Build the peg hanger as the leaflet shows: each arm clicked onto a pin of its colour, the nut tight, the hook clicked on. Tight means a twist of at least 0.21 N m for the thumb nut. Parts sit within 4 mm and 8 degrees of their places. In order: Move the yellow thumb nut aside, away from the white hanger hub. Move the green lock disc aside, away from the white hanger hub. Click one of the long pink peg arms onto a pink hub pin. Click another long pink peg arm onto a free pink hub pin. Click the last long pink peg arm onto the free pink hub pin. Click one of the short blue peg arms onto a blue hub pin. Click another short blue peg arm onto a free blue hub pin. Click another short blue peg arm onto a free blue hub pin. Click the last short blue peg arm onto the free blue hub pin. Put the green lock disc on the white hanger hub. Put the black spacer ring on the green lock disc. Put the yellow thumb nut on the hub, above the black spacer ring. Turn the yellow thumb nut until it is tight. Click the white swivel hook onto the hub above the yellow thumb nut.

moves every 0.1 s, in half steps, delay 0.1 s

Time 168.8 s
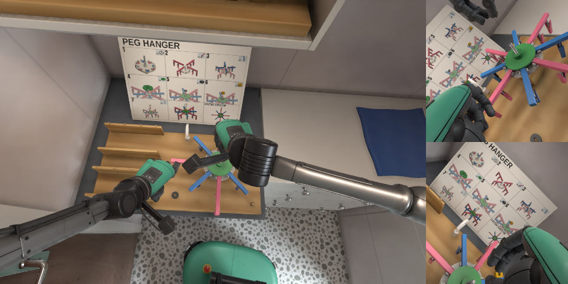C567 R516625297500600500483500598010t515534624i524559625m507559625r490540566l479539559e599566239 L480650277500600500451500413023t517480606i517428608m506456574r490460566l479461559e442532217

L511496500499506497500t500498499i501503499m500500499r500500499
L517496501499510493500t500501500i500499500m500500501r500500501
L524494504499516491500t501500500
L529490504500522489500t500500501
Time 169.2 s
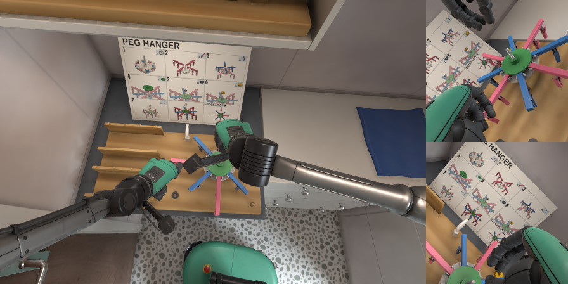C567 R516625297500600500483500598010t515534624i524559625m507559625r490540566l479539559e599566239 L483649278504600499445501416021t517479606i517429607m506456575r490460566l478461559e438535216

L531488504498526488500
L532484507500528489500e454560476
L529482508502532490500m500500499r500500499e452572475
L524482510503534493500e454582476
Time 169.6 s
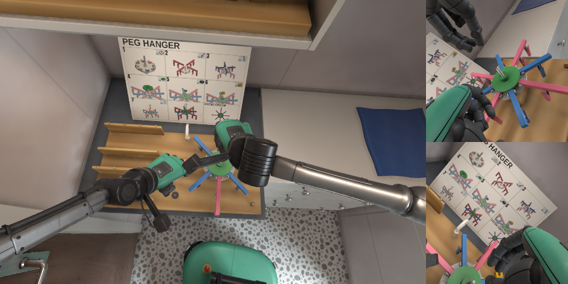C567 R516625297500600500483500598010t515534624i524559625m507559625r490540566l479539559e599566239 L490646279511599498429506430021t517478607i517429607m506456575r490460567l478461559e428548211

L516482513506532496500e458590476
L506486516507530499500e466600479
L499486517509530499500e474604480
Re500498500 L492490518507528503500e484606487
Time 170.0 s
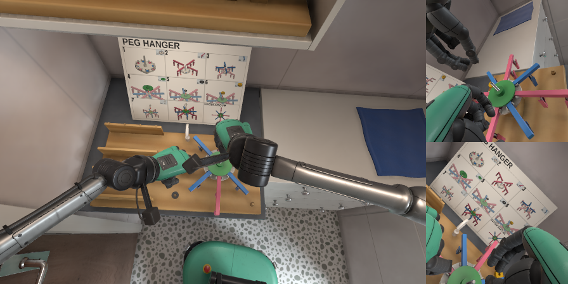C567 R516625297500600500483500598010t515534624i524559625m507559625r490540566l479539559e599566239 L491642282512599501415511449021t517478607i517428607m506456574r490460566l478461559e421568206

L487496520507524505500e496610494
L482502521505518509500e504606495
L481502520505514509500e513600499
L480508516501512509500e520590504
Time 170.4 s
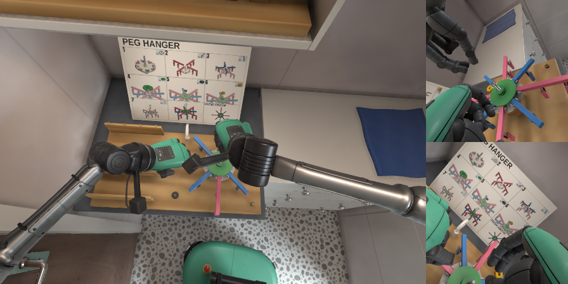C567 R516625297500600500483500598010t515534624i524559625m507559625r490540566l479539559e599565239 L487642287508600504408509463021t517479607i517428607m506456574r490460566l478461559e421591205

L481510514499510508500e525584507
L485510511499506508500e529574508
L486512507497504507500e529562508
L489510504495504507500e527550509
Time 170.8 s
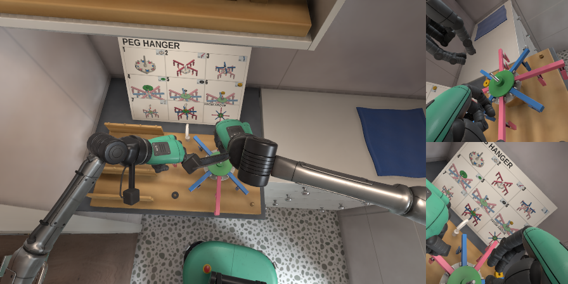C567 R516625297500600500483500598010t515534624i524559625m507559625r490540566l479539559e599565239 L483644289503600502406503467021t517478607i517428607m506456574r490460566l478461559e427607207

L492510503e523538508
L496508500498502504500e517526505
L497502501e511514505
L500500500499500502500
